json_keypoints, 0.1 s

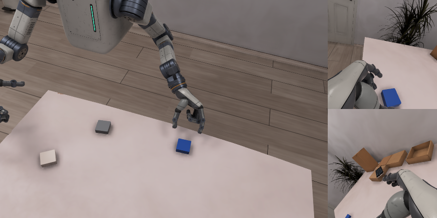R 467 -28 204, -27 93 -24, 96 27 -1, 96, tips 15 -12 123, 21 106 124, 4 106 125, -13 107 122, -28 104 102. L 280 471 66, 80 8 -60, 10 -99 -1, 49, tips 15 -3 124, 15 -90 125, 6 -44 74, -10 -40 66, -21 -39 59. Camera 838 511 782, -64 -15 -75, -31 95 7
{"right": {"points": [499.4, -140.5, 232.7, 411.5, -44.3, 204.8, 523.1, -12.6, 203.5], "thumb": [14.9, -12.0, 123.1], "index": [21.1, 105.6, 124.2], "middle": [3.9, 106.3, 125.3], "ring": [-12.6, 106.7, 121.6], "little": [-28.2, 104.3, 102.2]}, "left": {"points": [184.2, 460.9, 137.2, 283.4, 436.6, 65.4, 276.5, 505.4, 65.8], "thumb": [15.1, -3.0, 124.2], "index": [15.2, -90.4, 125.2], "middle": [6.3, -43.9, 74.1], "ring": [-10.2, -39.8, 66.4], "little": [-21.5, -39.1, 59.4]}}

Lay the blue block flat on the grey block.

{"right": {"points": [499.4, -140.4, 232.7, 411.5, -44.2, 204.7, 523.0, -12.5, 203.5]}, "left": {"points": [188.9, 461.4, 134.7, 287.6, 438.4, 62.3, 280.9, 504.6, 62.8], "thumb": [15.1, -6.5, 124.2], "index": [15.2, -86.4, 125.2], "middle": [6.3, -44.0, 74.1], "ring": [-10.3, -39.9, 66.6], "little": [-21.0, -39.1, 59.8]}}
